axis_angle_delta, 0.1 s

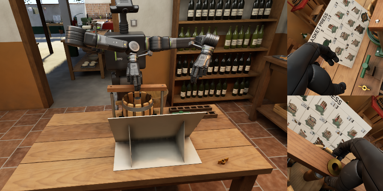R 375 62 267, -1 0 -100, 100 0 -1, 37, tips 16 20 124, 25 72 125, 7 72 125, -10 43 56, -22 42 51. L 409 392 312, -1 -2 -100, -76 66 0, 48, tips 15 -15 124, 24 -79 126, 7 -78 125, -10 -40 66, -21 -39 60. Base. Camera 1272 27 664, -89 7 -45, 9 100 -2

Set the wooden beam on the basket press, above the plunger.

right position: -0.1 0.0 -1.1; rotation: -0.24 0.24 -0.94 0.1; gripper: 2.2; thumb: 0.2 2.4 -0.7; index: -0.2 -1.3 -0.3; middle: -0.1 -1.2 -0.3; ring: 0.0 0.0 0.0; little: 0.1 0.0 0.0
left position: 0.3 0.6 -5.5; rotation: -0.60 0.58 -0.55 2.3; gripper: 3.7; thumb: 0.0 -0.6 -0.1; index: 0.0 0.4 -0.1; middle: 0.0 0.3 -0.1; ring: 0.0 0.0 0.0; little: 0.1 0.0 -0.1
base: 0.0 0.0 0.0
